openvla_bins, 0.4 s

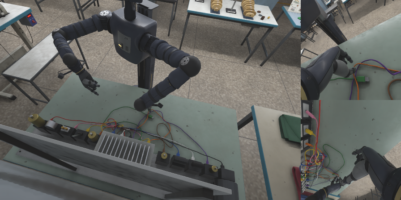R -329 -62 890, 83 56 9, -36 40 84, 71, tips 15 -12 123, 15 104 124, 6 43 74, -10 41 66, -22 40 59. L 1 55 970, 12 58 80, -14 81 -57, 8, tips 15 -30 125, 16 -63 125, 6 -44 74, -10 -40 66, -21 -39 60. Base. Camera 862, 5 -57 -82

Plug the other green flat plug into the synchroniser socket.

128 128 128 128 128 128 188 128 128 128 128 128 128 128 128 128 128 128 128 128 128 128 141 130 128 127 140 145 22 128 128 128 128 128 128 128 128 128 128 128 128 128 128 128 128 128 128
